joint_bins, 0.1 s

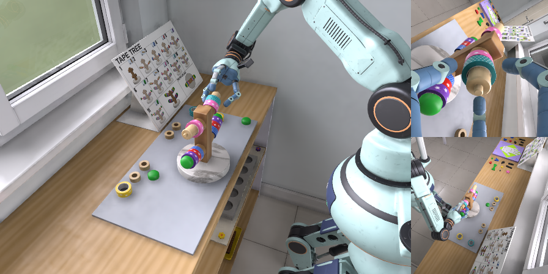R joints 33 48 86 55 99 -87, 441 -78 209, -2 96 -29, 90 15 42, 62, tips 0 -39 147, 34 20 147, -34 20 147. Torso joints 255. Base. Camera 147 674 708, 31 -71 -63, -92 -40 -1

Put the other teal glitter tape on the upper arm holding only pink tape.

130 127 123 123 128 130 112 128 128 128 128 128 128 128 128 128 128 128 128 128
